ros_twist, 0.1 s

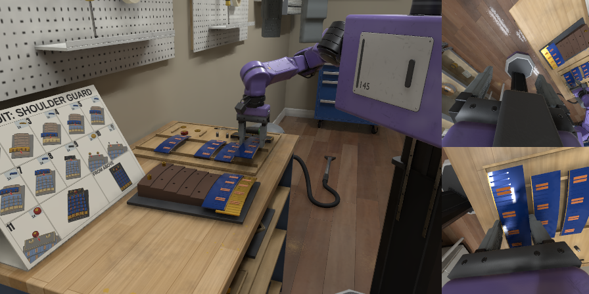R 281 -351 66, 0 -1 -100, 75 -66 0, 56. L 484 157 435, 0 0 -100, 0 -100 0, 94. Base. Camera 762 610 462, -34 -87 -36, -93 36 1

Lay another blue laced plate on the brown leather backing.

right_twist: {linear: {x: 0.116, y: 0.104, z: 0.056}, angular: {x: 0.00, y: 0.00, z: 0.00}}
right_gripper: {position: 0.044}
left_twist: {linear: {x: 0.000, y: 0.000, z: 0.000}, angular: {x: 0.00, y: 0.00, z: 0.00}}
left_gripper: {position: 0.094}
cmd_vel: {linear: {x: 0.000, y: 0.000}, angular: {z: 0.00}}
